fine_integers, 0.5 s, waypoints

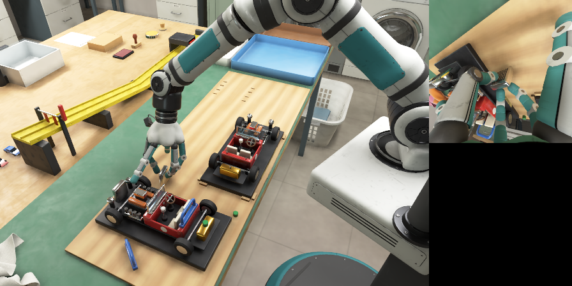R 514 385 56, -20 30 -93, -83 -55 0, 26, tips 0 -21 146, 113 -37 129, 13 18 146, -12 16 147, -112 -37 130. Base. Camera -86 715 730, 57 -50 -65, -66 -75 0
51388,38483,5615,-25842,13884,4810,2609,0,-2052,14630,11306,-3663,12874,1319,1825,14624,-1167,1637,14668,-11242,-3668,12956,0,0,0

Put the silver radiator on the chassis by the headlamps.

51418,38517,5481,-25836,13884,4794,1007,0,-1284,14636,11297,-3667,12882,859,1138,14638,-632,816,14643,-11211,-3650,13033,-3,0,0
